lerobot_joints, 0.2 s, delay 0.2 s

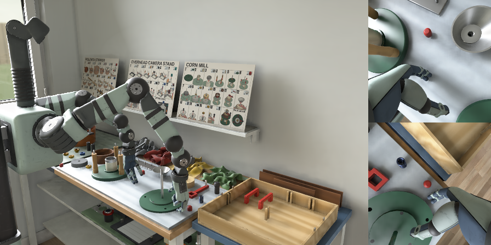R joints 127 24 -35 99 -25 -27 69, 412 -416 54, 9 70 -71, -9 -70 -71, 69, tips 12 -1 104, 20 80 105, 5 80 105, -8 34 55. L joints 101 -12 63 74 55 -19 84, 447 -141 53, -8 -70 -71, -9 -70 71, 69, tips 12 2 104, 20 -80 106, 5 -80 105, -8 -34 55. Torso joints 787. Base. Camera -376 -1211 657, 70 66 -25, 68 -73 -1
{"right_j1.pos": 126.5, "right_j2.pos": 23.8, "right_j3.pos": -34.7, "right_j4.pos": 99.2, "right_j5.pos": -24.7, "right_j6.pos": -27.2, "right_j7.pos": 68.9, "right_grip.pos": 86, "right_thumb_x.pos": 12.3, "right_thumb_y.pos": -1.5, "right_thumb_z.pos": 104.3, "right_index_x.pos": 19.9, "right_index_y.pos": 80.5, "right_index_z.pos": 105.2, "right_middle_x.pos": 5.2, "right_middle_y.pos": 80.3, "right_middle_z.pos": 104.9, "right_ring_x.pos": -8.2, "right_ring_y.pos": 33.8, "right_ring_z.pos": 55.5, "left_j1.pos": 101.0, "left_j2.pos": -12.4, "left_j3.pos": 62.6, "left_j4.pos": 74.4, "left_j5.pos": 55.5, "left_j6.pos": -18.5, "left_j7.pos": 84.1, "left_grip.pos": 86, "left_thumb_x.pos": 12.2, "left_thumb_y.pos": 1.7, "left_thumb_z.pos": 104.2, "left_index_x.pos": 19.9, "left_index_y.pos": -80.1, "left_index_z.pos": 105.5, "left_middle_x.pos": 5.2, "left_middle_y.pos": -80.4, "left_middle_z.pos": 105.0, "left_ring_x.pos": -8.2, "left_ring_y.pos": -34.0, "left_ring_z.pos": 55.5, "t1.pos": 787.0, "forward.pos": 0.0, "left.pos": 0.0, "turn_left.pos": 0.0}

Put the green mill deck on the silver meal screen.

{"right_j1.pos": 126.4, "right_j2.pos": 23.7, "right_j3.pos": -34.5, "right_j4.pos": 99.5, "right_j5.pos": -24.6, "right_j6.pos": -27.0, "right_j7.pos": 68.9, "right_grip.pos": 86, "right_thumb_x.pos": 12.3, "right_thumb_y.pos": -1.7, "right_thumb_z.pos": 104.3, "right_index_x.pos": 19.8, "right_index_y.pos": 80.8, "right_index_z.pos": 105.2, "right_middle_x.pos": 5.1, "right_middle_y.pos": 80.6, "right_middle_z.pos": 104.9, "right_ring_x.pos": -8.2, "right_ring_y.pos": 33.6, "right_ring_z.pos": 55.3, "left_j1.pos": 100.9, "left_j2.pos": -12.4, "left_j3.pos": 62.6, "left_j4.pos": 74.4, "left_j5.pos": 55.4, "left_j6.pos": -18.5, "left_j7.pos": 84.1, "left_grip.pos": 87, "left_thumb_x.pos": 12.2, "left_thumb_y.pos": 1.9, "left_thumb_z.pos": 104.2, "left_index_x.pos": 19.8, "left_index_y.pos": -80.3, "left_index_z.pos": 105.4, "left_middle_x.pos": 5.2, "left_middle_y.pos": -80.8, "left_middle_z.pos": 105.0, "left_ring_x.pos": -8.2, "left_ring_y.pos": -34.0, "left_ring_z.pos": 55.6, "t1.pos": 787.0, "forward.pos": 0.1, "left.pos": 0.0, "turn_left.pos": 0.0}
